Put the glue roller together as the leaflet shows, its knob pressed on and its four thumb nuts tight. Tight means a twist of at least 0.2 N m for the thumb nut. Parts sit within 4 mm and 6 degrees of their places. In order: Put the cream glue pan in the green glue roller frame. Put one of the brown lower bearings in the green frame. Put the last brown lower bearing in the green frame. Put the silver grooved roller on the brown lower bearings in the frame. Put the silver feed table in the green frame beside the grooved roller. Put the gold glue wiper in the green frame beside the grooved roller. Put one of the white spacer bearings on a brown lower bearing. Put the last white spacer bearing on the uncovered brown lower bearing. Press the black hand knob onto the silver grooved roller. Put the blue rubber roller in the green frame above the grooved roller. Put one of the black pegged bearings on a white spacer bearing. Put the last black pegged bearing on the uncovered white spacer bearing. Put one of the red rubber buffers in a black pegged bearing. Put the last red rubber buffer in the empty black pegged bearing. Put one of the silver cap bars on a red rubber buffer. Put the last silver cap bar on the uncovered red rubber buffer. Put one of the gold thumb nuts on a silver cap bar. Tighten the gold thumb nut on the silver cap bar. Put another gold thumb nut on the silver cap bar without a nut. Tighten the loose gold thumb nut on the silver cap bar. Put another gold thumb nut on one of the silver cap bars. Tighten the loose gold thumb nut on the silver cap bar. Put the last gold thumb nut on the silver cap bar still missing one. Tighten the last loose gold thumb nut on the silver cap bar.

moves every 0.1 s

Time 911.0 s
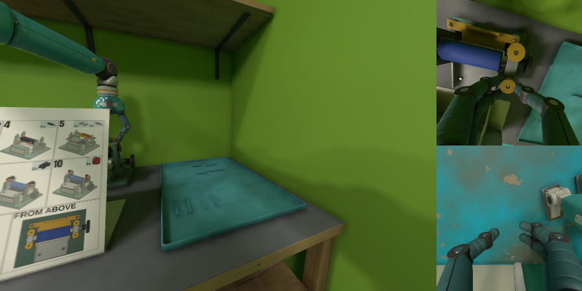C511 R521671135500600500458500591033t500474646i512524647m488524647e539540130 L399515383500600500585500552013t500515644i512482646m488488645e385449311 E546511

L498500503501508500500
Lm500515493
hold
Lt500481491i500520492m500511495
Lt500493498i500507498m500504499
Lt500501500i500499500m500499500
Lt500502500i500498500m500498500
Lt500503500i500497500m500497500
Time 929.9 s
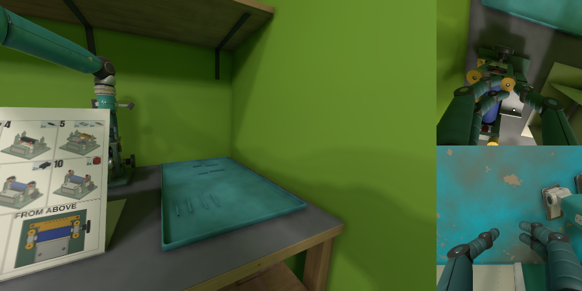C511 R521672135500600500458500591033t500474646i512524647m488524647e539540129 L397515382500600500556501417010t500514645i512482646m488494644e384450309 E546511

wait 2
Lt500478489i500522491m500505498
Lt500492497i500508497m500502499
Lt500501500i500499500m500499500
Lt500502500i500498500m500498500
Lt500503500i500497500m500497500
Lt500503500i500496500m500495500
Lt500509500i500491500m500484501
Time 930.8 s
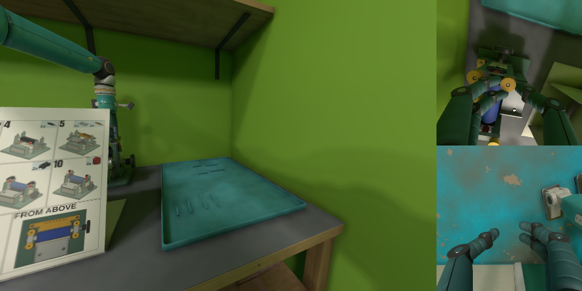C511 R522671135500600500458500591033t500474646i512524647m488524647e539540129 L397515382500600500555500416017t500519645i512478646m488492644e384450309 E546511

Li500490500m500480502
Lt500505500i500494500m500480502
Li500502500m500491501
Li500504500m500500501
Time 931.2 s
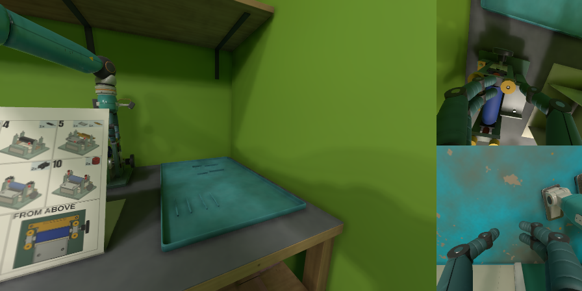C511 R521671135500600500458500591033t500474646i512524647m488524647e539540129 L398515383500600500555500416038t500526645i512471646m488471646e384450309 E546511

Li500504500
L500499500m500503500
L500490500m500502500e498504498
L501481499
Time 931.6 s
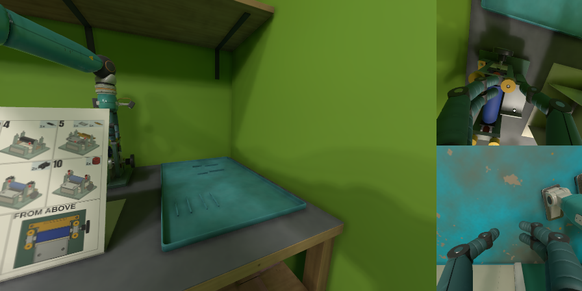C511 R521671134500600500458500591033t500474646i512524647m488524647e539540129 L398513383500600500555500416034t500526645i512475646m488474647e384451309 E546511

L505476500
L511476501
L526481504
L541487507
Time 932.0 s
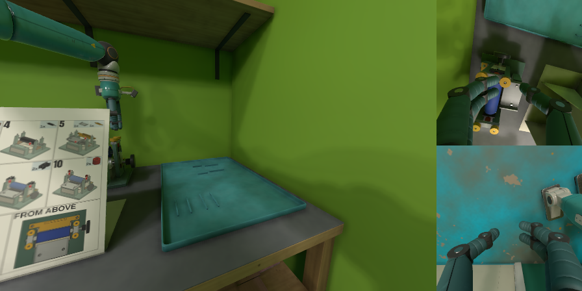C511 R522672135500600500458500591033t500474646i512524647m488524647e539540129 L404503384501600501555500417034t500526645i512475646m488475647e385450311 E546511

L548491510
L550493513
L550494512
L551495510
